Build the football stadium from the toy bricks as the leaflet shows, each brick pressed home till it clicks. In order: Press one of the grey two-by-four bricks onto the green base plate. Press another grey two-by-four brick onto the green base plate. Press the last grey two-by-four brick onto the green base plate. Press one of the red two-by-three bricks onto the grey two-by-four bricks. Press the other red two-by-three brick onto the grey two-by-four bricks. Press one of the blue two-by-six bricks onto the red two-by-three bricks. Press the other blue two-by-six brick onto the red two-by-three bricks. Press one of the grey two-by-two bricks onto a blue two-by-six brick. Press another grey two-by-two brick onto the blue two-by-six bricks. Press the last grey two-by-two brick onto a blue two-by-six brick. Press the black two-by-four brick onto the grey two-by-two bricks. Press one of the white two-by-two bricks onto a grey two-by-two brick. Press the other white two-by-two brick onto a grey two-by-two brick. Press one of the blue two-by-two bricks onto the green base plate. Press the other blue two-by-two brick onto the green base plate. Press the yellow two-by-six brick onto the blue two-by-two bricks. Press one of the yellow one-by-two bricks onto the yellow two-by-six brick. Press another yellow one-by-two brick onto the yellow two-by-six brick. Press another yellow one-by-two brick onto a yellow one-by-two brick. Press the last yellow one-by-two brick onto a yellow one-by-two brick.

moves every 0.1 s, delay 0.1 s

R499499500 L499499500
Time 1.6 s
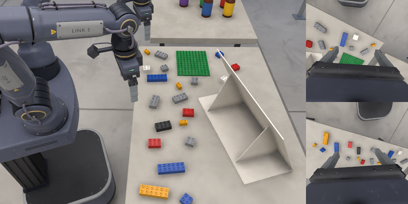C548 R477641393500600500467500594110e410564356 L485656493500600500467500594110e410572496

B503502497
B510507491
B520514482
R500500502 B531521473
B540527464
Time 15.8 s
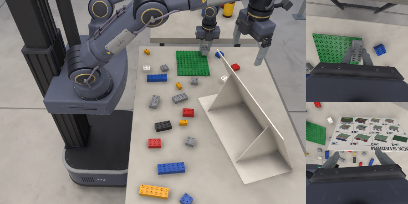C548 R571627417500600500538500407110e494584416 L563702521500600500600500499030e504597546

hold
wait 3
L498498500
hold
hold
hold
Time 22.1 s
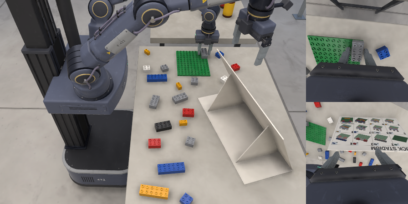C548 R571626417500600500538500407110e494585416 L562707520500600500600500498045e506599545

L499498500
L499490501
L498480502500499500500
L491473506500497500500
L482472511500494500503
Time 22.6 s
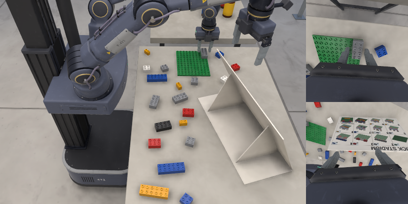C548 R571626417500600500538500407110e494585416 L562702521500600500600500499045e504597545

L473478518500491499500
L468485522500489500504
L466489525500488500500
L465489525500488500500
L464489525500488500500
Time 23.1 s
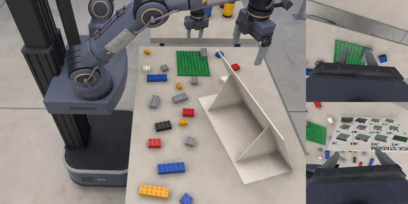C548 R571627417500600500538500407110e494585416 L547692532501600500599499517049e491584551

L465490525500488500503
L466490524499488501500
L465490525499488501500
L465489524500488500500
L465489524500488500503
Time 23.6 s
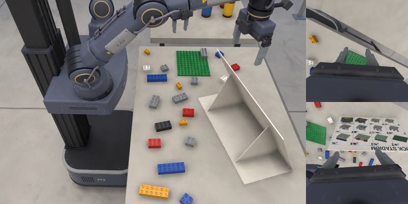C548 R571627417500600500538500407110e494585416 L529687545501600500592500539052e475575557

L468490522500489500500
L472492520500490500500
L480494514500493501500
L486495510500495501500
L492497505
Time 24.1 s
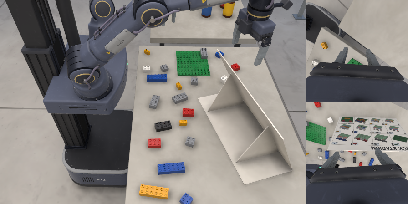C548 R571626417500600500538500407110e494585416 L516683555501600500584500554055e460569558

hold
hold
hold
R488500502
R476500505500499500493
R463498508
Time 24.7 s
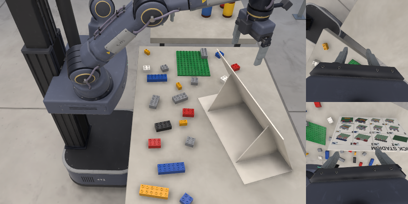C548 R570627418500600500538500407110e492583415 L515682556500600500584500555055e458569558

R457499511500499500489e459471487
R453499511500499500500
R452499511500499500484
R452499511500499500500
R452500511501499500496
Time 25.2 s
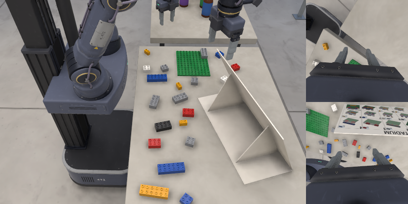C548 R548627423500600499540499408094e471569410 L514682556500600500584500555055e458569558

R454501511501499501500
R455502511500498501494e464491495
R458509512e465492503
R463515511500499500495e470493507
R471525510e478494510
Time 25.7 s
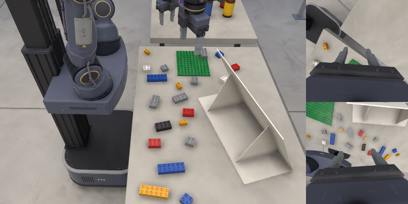C548 R525629429501600500542499409084e450562406 L514682556500600500584500555055e458569558

R478534509501499500496e487496512
R486541509
R493545508500500501495
R498546506
R499545505500500500496
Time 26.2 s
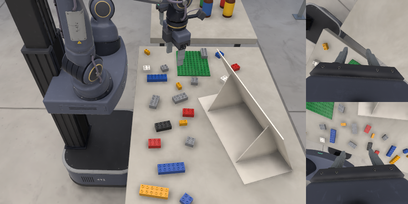C548 R515647434500600500543500410070e445561412 L514682556500600500584500555055e458569558

R498546506e519501527
R498545507501500499495e520503537
R499545507e523506544
R500546506e527511545
R505545506
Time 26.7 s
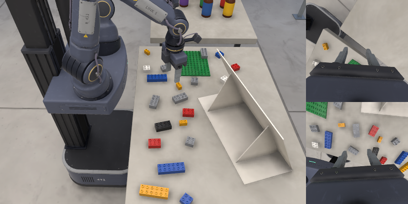C548 R515669438500600500543500410061e456562429 L514682556501600500584500555055e458569558

R510544506500500500496
R516538507
R520531507
R518522506500500499500
R514516504
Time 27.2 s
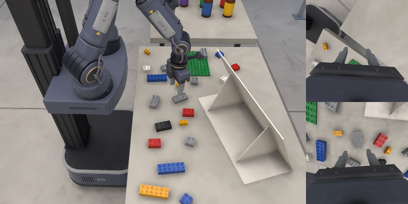C548 R521693441499600500543500410057e475572442 L514682556501600500584500555055e458569558

R508509502
R503503500501500499503
hold
R499499500500500500500
R499499500
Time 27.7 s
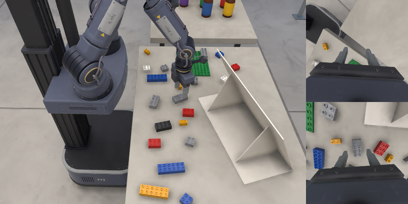C548 R526698443500600500542500409057e480575444 L514682556500600500584500555055e458569558

R499499499500500500503
R499499499500500500496
hold
hold
R499500499500500500506
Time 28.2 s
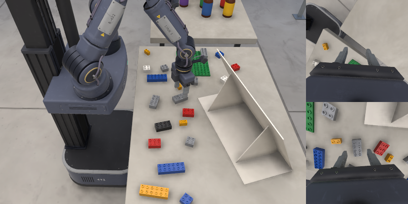C548 R526698443500600500543500409060e480576444 L514682556500600500584500555055e458569558

hold
hold
R500500499
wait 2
R499500499
R499503499
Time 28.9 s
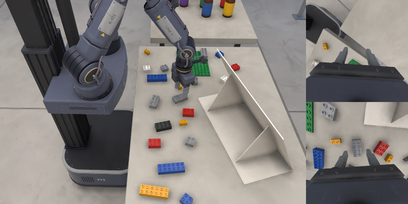C548 R526698443500600500542500409056e480576444 L514682556500600500584500555055e458569558

R499507499
R500511500
R499514500501500499494
R499515500
R499514499500500500492
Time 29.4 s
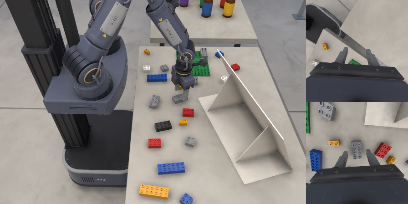C548 R526702443500600500543500410056e484578444 L514682556500600500584500555055e458569558

R500511499
R500507500
R499503500
hold
hold
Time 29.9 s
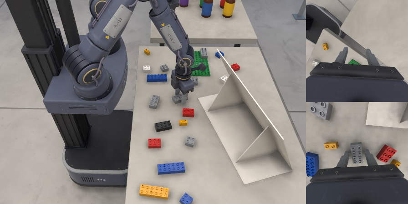C548 R526708443500600500543500410048e487581445 L514682556500600500584500555055e458569558

R500499499500500499460
R500500499500500499460
R499500499500500500460
hold
R499499500500500500460
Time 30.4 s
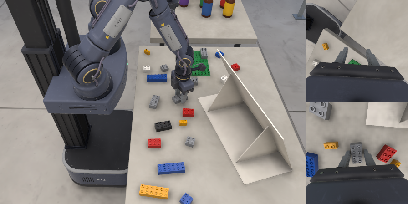C548 R526708443500600500543500410034e487581445 L514682556500600500584500555055e458569558

hold
hold
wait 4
R499490499500498500500
R500480500500495500500
R501473508500491500500
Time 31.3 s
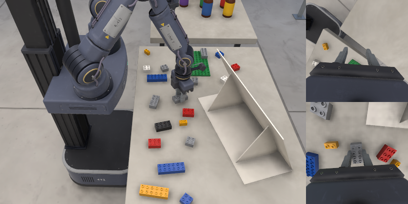C548 R526707443500600500544500410030e486580445 L514682556500600500584500555055e458569558

R503473517500488500500
R505482529500485500500
R508493537500483500500
R510499541500483500500
R511499541500483500500
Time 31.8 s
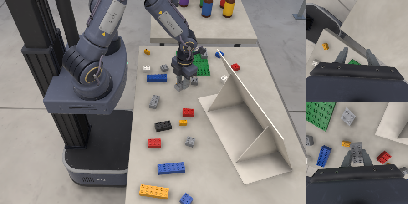C548 R528697452500600500560500420030e480577448 L514682556500600500584500555055e458569558

R513499541501483500500
R517499539501483500500
R521499537501483500500
R523499535500483499500
R526499534500483499500
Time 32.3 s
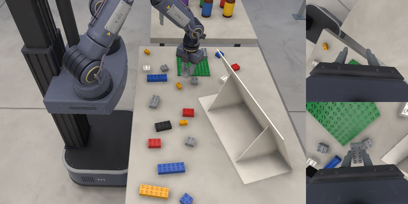C548 R537696475500600500583500445030e483583457 L514682556501600500584500555055e458569558

R528499533500483499500
R528499530501484500500
R528499530501484500500
R528500530501483500500
R527501529500483499500
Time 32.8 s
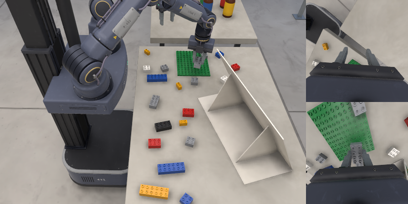C548 R551696492500600500596500473030e492596463 L514682556501600500584500555055e458569558

R522505525500486499500
R515510517500489499500
R508514509501492500500
R503514503501496500500
R500508500
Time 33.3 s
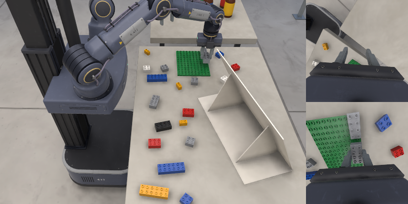C548 R561700503500600500600500495030e499611467 L514682556501600500584500555055e458569558

hold
R499499499
hold
hold
R499500502500499500500
R499501504
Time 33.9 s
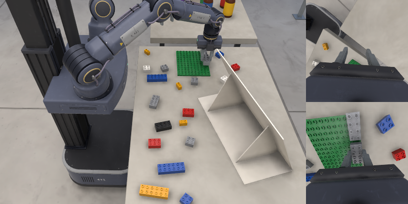C548 R562703503500600500600500497030e499612467 L514682556500600500584500555055e458569558

R499503504
R500503502
R499503500
R499502499
R499501499
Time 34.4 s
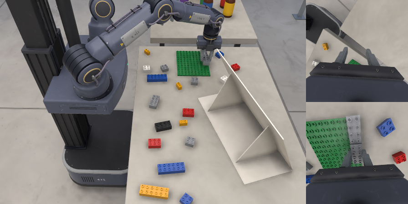C548 R562705505500600500600500498030e500614468 L514682556500600500584500555055e458569558

R499501500
R499501499
R499501499
R499501499
R499502499
